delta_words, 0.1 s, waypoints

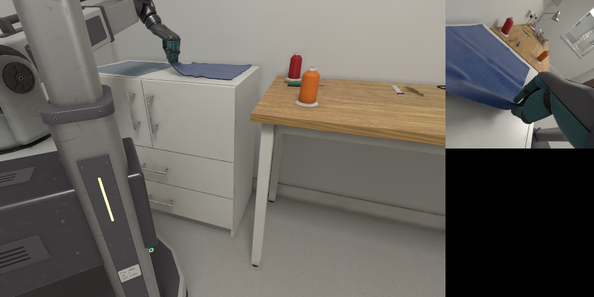R -208 146 1038, 1 100 -1, 94 -2 -34, 3, tips 16 38 123, 21 58 122, 4 54 124, -13 48 119, -28 50 106. Camera 1013, 0 49 87, 100 1 0

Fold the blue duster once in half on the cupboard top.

R right 43 up 38 near 17 ccw 1 close 3t500503499i500494499m500498499r500501500l500500500
